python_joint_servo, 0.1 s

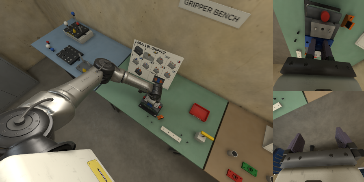R joints -32 104 7 120 88 -63 35, 368 -456 366, 0 0 -100, 0 -100 0, 94. L joints 57 31 -95 82 -117 65 -22, 495 168 117, 0 0 -100, 99 17 0, 20. Torso joints 630. Base. Head 45 64. Camera 204 44 898, 31 31 -90, 71 -71 0
right.servo_j([-0.550, 1.809, 0.125, 2.098, 1.531, -1.092, 0.617])
right.gripper.move(0.094)
left.servo_j([0.986, 0.538, -1.660, 1.428, -2.049, 1.140, -0.383])
left.gripper.move(0.020)
torso.move(0.630)
base.move(0.000, 0.000, 0.000)
head.move(0.784, 1.119)

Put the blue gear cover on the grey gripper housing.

left.gripper.move(0.035)
base.move(0.000, 0.000, -0.001)
